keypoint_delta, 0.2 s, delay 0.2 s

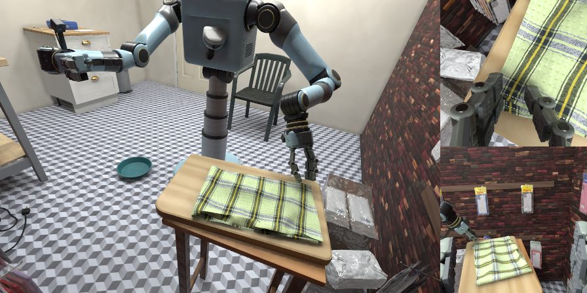R -291 133 554, 87 -9 -49, -49 1 -87, 104. L 284 403 481, 19 82 -55, -98 13 -14, 24. Camera 1174, 4 54 84, 100 -7 0

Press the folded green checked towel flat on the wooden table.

R500500500 L498503507484497495484495482
